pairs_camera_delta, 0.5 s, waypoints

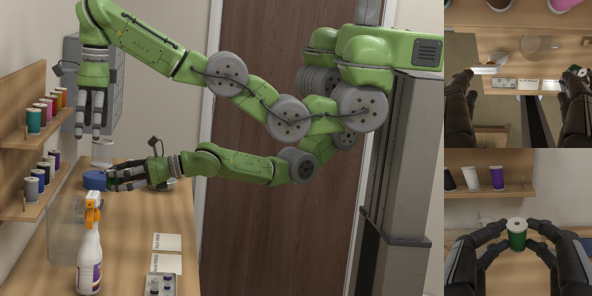R -285 80 1723, -98 20 -2, -7 -23 97, 24, tips 19 -21 146, 18 19 146, -18 19 146, -18 -21 146. L -292 -46 1465, -9 97 22, -7 -22 97, 126, tips 18 74 147, 18 -74 147, -18 -74 147, -18 74 147. Camera 645, 9 -97 -22

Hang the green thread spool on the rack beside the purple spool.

R: position x=-98 y=-101 z=-12 rotation rx=+0.5 ry=+0.1 rz=-0.5 grip=-15 thumb thumb_x=+0 thumb_y=+8 thumb_z=-2 index index_x=+0 index_y=-11 index_z=-4 middle middle_x=+0 middle_y=-11 middle_z=-3 ring ring_x=+0 ring_y=+11 ring_z=-4 | L: position x=+0 y=+0 z=+0 rotation rx=+0.0 ry=-0.1 rz=+0.0
